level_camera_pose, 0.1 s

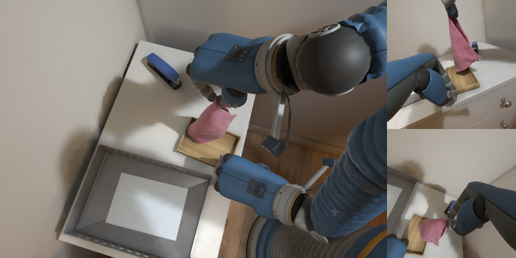R 57 565 264, 6 99 8, -82 1 57, 0, tips 25 63 197, 31 89 199, 11 72 102, -18 69 91. L 111 786 141, -12 95 30, 93 21 -30, 0, tips 26 -62 198, 30 -88 200, 11 -72 102, -19 -69 90. Camera 817, 0 95 31, 100 0 0
R514641316506599508418501557000t500500500i500500500m500500500r500500500 L528697285488595530593521470000t500500500i500500500m500500500r500500500

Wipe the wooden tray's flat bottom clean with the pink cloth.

Rt503508497i501492497 L528697285488595530593522470000t501491497i501508498
